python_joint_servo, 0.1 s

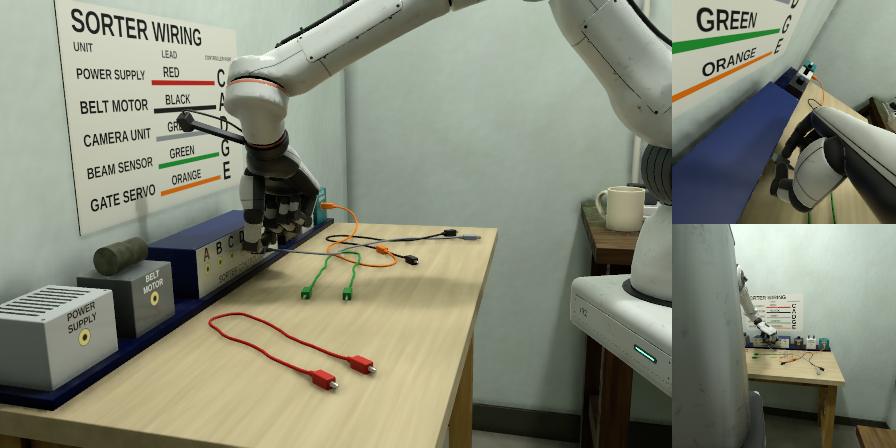R joints 9 32 86 -59 80 97, 665 -216 45, 14 3 -99, -34 -94 -8, 2, tips 26 49 155, 26 81 157, 9 64 89, -15 61 79, -31 59 72. Torso joints 382. Base. Camera 642 814 303, -10 -97 -20, -99 10 -3
arm.servo_j([0.153, 0.558, 1.505, -1.030, 1.390, 1.700])
arm.gripper.move(0.002)
arm.move_thumb(0.026, 0.049, 0.155)
arm.move_index(0.026, 0.081, 0.157)
arm.move_middle(0.009, 0.064, 0.089)
arm.move_ring(-0.015, 0.061, 0.079)
arm.move_little(-0.031, 0.059, 0.072)
torso.move(0.382)
base.move(0.000, 0.000, 0.000)

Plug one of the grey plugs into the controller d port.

arm.servo_j([0.153, 0.562, 1.495, -1.031, 1.387, 1.693])
arm.gripper.move(0.000)
arm.move_thumb(0.028, 0.064, 0.148)
arm.move_index(0.029, 0.066, 0.148)
arm.move_middle(0.009, 0.064, 0.090)
arm.move_ring(-0.015, 0.062, 0.079)
arm.move_little(-0.030, 0.059, 0.073)
